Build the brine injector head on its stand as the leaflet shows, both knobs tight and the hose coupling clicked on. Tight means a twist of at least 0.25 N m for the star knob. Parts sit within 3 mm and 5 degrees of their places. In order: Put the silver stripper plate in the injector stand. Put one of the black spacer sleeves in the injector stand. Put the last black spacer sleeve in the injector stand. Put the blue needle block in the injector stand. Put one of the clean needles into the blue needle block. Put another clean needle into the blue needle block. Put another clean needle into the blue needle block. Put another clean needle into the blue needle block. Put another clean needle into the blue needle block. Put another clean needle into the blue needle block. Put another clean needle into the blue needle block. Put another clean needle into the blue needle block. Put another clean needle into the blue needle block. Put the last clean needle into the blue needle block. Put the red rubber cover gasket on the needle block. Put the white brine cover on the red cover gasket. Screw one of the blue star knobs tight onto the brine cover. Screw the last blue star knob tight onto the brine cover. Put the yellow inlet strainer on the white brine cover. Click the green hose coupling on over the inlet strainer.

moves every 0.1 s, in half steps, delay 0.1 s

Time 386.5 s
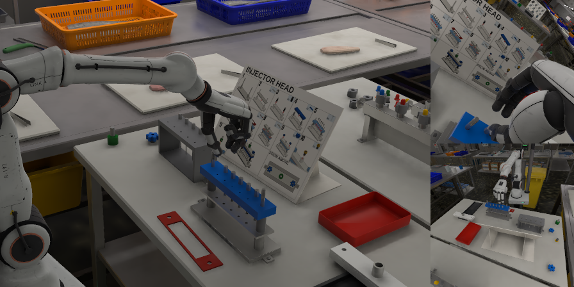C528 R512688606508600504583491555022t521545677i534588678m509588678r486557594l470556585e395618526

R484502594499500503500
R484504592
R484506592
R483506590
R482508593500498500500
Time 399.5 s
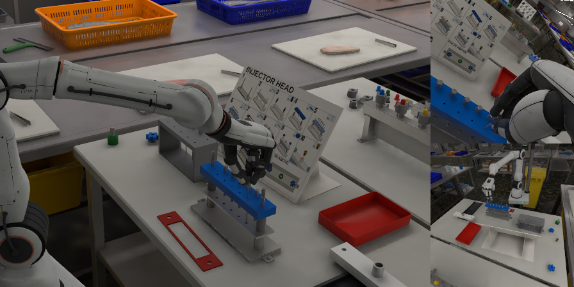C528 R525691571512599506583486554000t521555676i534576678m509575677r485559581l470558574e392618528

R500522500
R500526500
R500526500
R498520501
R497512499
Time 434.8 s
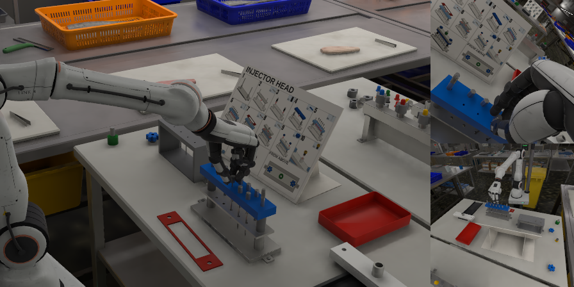C528 R517698585511599504582489556004t521552677i534578678m509578678r486560582l469558574e390618526

Rt500498500r500499505l500499505
Ri499502500r500500505l500499505
Rr499500505l500499503
Rr500500503l500500502
Rr500500503l501500502
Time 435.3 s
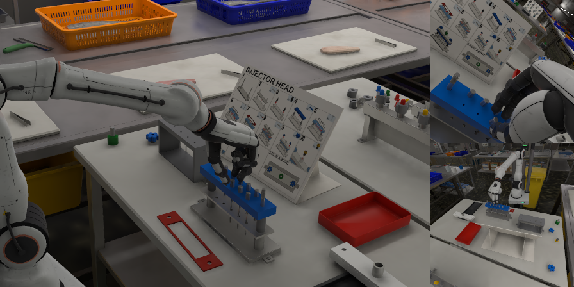C528 R517698585511599504582489556015t521549677i534585678m509584678r486559589l469557581e390618526

Rl501500502
Rr500499502
R500498500r500499502l500499502
R500484500
R498468501r500499501
R497462499
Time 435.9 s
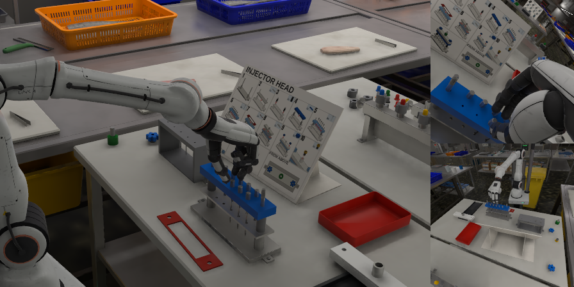C528 R517696585511599504582489556015t521549677i533585678m509584678r486558593l469556584e390618526

R500466500
R502480499
R500492500
hold
hold
R495488508t500496500i500504500m500504500
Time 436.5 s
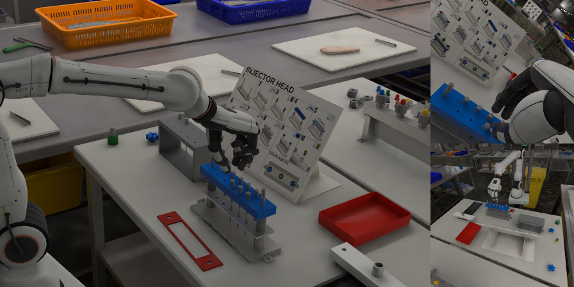C528 R517690585511599504582489556015t521549677i533585678m509584678r486557593l469555584e389618526

R490478525t500497500i500502500m500503500
R484476553501500502500t500496500i500504500m500504500
R479484581500500504500
R473490594500500504500
R469492599500500504500
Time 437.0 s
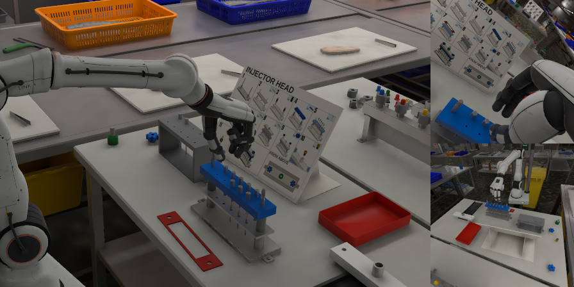C528 R513686596509600503583490555023t521545677i533589678m509589678r486557593l469555584e391618525

R468496596500500506500
R470498595
R469502593
R467506594503500501500
R468510596
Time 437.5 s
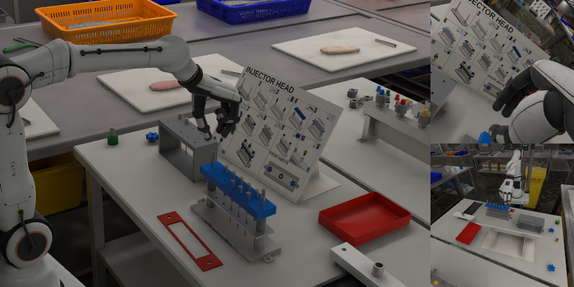C528 R505685622506600502583494555024t521544677i533589678m509589678r486557593l469555584e400617529

R470510595
R470510597
R472510596
R470510597
R470510595
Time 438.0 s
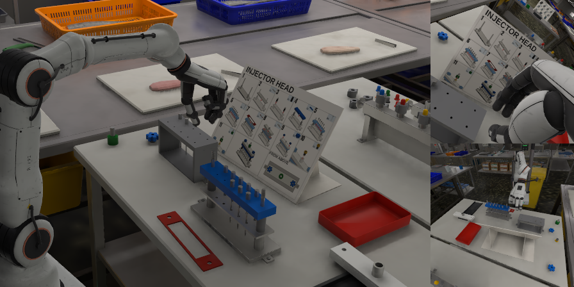C528 R496688649505600502584495555024t521544677i533589678m509589678r486557593l469555584e408619542

R468508596
R467508594
R469516589
R470526580
R476528554
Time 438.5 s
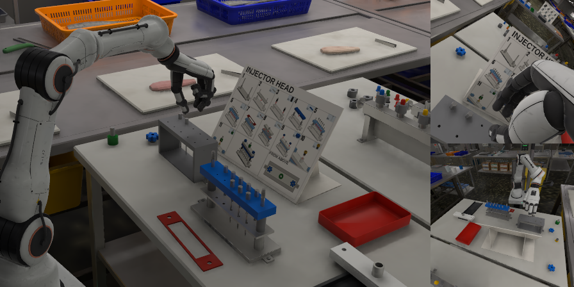C528 R488692676505600502584495555024t521544677i533589678m509589678r486557593l469555584e414624559

R481524529
R490512508
hold
hold
hold
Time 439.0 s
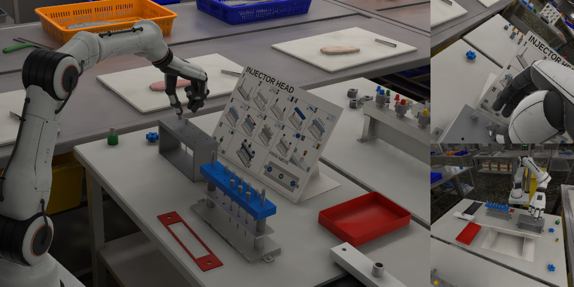C528 R484697684505600503583494555024t521544677i533589678m509589678r486557593l469555584e415626565

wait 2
R500496496
hold
R500498496
R500498496
hold
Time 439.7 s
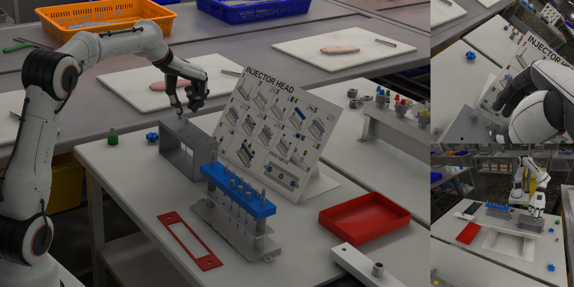C528 R484697684505600503583494555024t521544677i533589678m509589678r486557593l469555584e415626565

hold
R500502496
R500508496
R500518496
R502524495499500498500
R502528495
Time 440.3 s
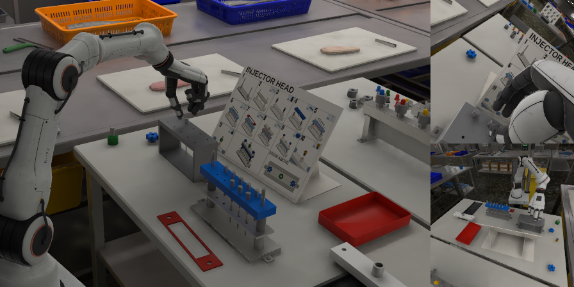C528 R484700684505600503583494555024t521544677i533589678m509589678r486557593l469555584e415626565

R500526496
R499520496
R499510498
hold
hold
Rt501506500i500495500m500495500
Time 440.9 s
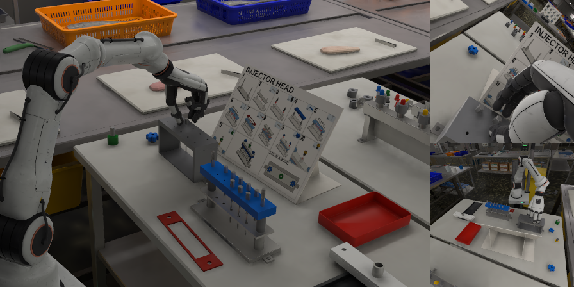C528 R484705683506600503583494555024t521544677i533589678m509589678r486557593l469555584e415627565

hold
Rt501506500i500495500
Rt500505500i500495500m500495500
Rt500505500i500495500m500495500
Rt500505500i500494500m500495500
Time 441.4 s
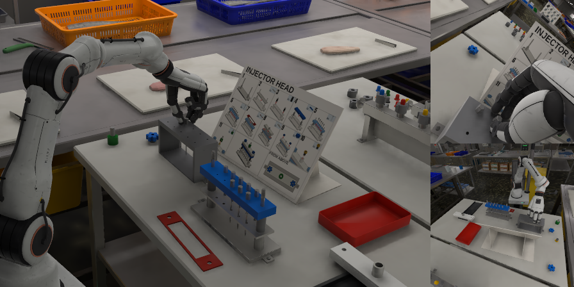C528 R484706683506600503583494555010t521551677i533582678m509582678r486557593l469555584e415627565

Rt500505500i500494500m500495500
Rt500505500i500494500m500495500
Rt500501500i500495500m500495500
R500502496t500504498i500498499m500499499l501500500
Rt500508497i499497498m500498498r500500497l501501497
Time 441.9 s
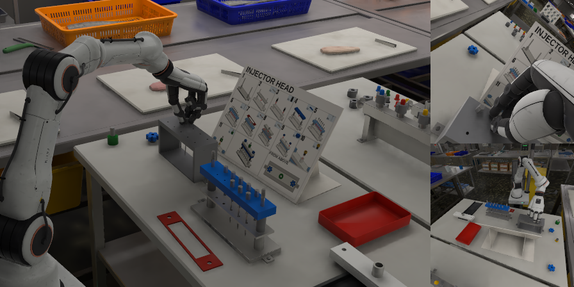C528 R484705683506600503583494555001t522554678i534575679m509576679r486557593l469555584e415627565

Rr500500496l501501496
Rt500508498i499496499m500497499r500500496
Rr500500496l500501497
R501500497r500500496l500501497
hold
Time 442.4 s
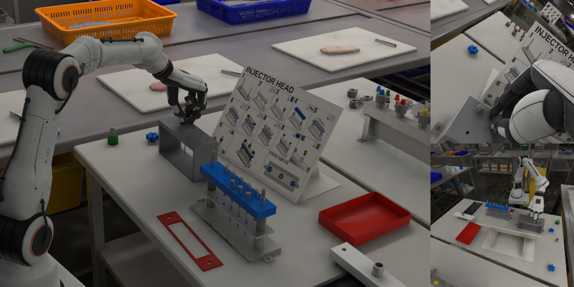C528 R484706683506600503583494555000t522555677i534575679m509577678r486557588l470557579e415627565

Rr500501496l500501497
R501492497
R499476498r500501497l500501497
R499448498r499501498
R500418496
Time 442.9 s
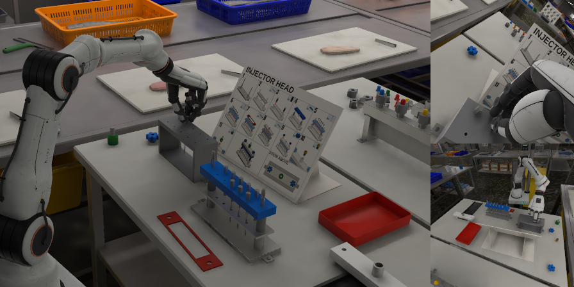C528 R484703683506600503583494555000t521555677i534575679m509577678r486558583l469558575e415626565

R502404495r499502498
R501400497
R499402498
R499404498
R501410491
